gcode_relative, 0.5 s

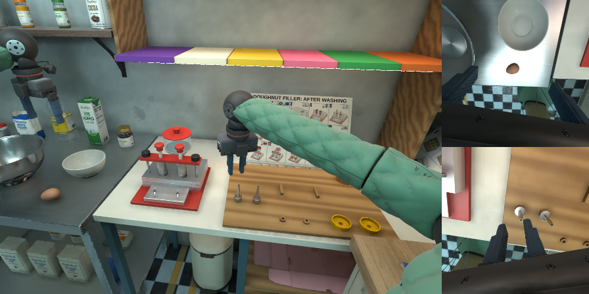R 786 -143 134, 2 1 -100, 57 -82 0, 26. L 674 458 270, 0 0 -100, 0 -100 0, 110. Base. Camera 202 -290 551, 83 28 -49, 32 -95 1

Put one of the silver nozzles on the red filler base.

T1 G91 G1 X-3.0 Y-10.8 Z-25.9 A-0.3 B0.6 C0.7 S25.9
T2 G91 G1 X0.2 Y0.5 Z-0.3
